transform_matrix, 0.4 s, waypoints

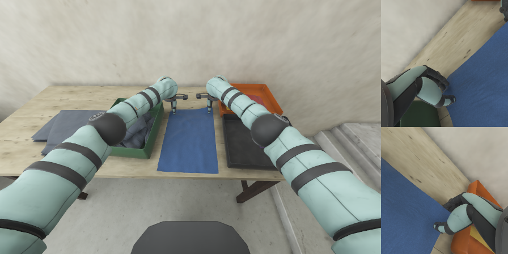R 707 -106 827, -20 2 -98, 97 -10 -20, 24, tips 13 21 105, 18 58 106, 3 58 105. L 698 91 828, -20 -2 -98, -97 -10 21, 25, tips 13 -21 105, 18 -58 105, 3 -58 105. Base. Head 0 40. Camera 169 0 1322, 64 0 -77, 0 -100 0
right matrix: 0.107 0.973 -0.203 0.707 0.994 -0.105 0.025 -0.106 0.003 -0.204 -0.979 0.827; gripper: 0.024; thumb: 0.013 0.021 0.105; index: 0.018 0.058 0.106; middle: 0.003 0.058 0.105
left matrix: 0.099 -0.974 -0.204 0.698 -0.995 -0.097 -0.022 0.091 0.002 0.206 -0.979 0.828; gripper: 0.025; thumb: 0.013 -0.021 0.105; index: 0.018 -0.058 0.105; middle: 0.003 -0.058 0.105
base: 0.000 0.000 0.000
head: 0.000 0.699

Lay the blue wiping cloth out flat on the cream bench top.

right matrix: 0.016 0.998 -0.063 0.716 1.000 -0.016 0.001 -0.107 0.000 -0.063 -0.998 0.870; middle: 0.003 0.057 0.105
left matrix: 0.018 -0.998 -0.058 0.703 -1.000 -0.018 -0.012 0.092 0.011 0.058 -0.998 0.871; thumb: 0.013 -0.020 0.105; middle: 0.003 -0.057 0.105
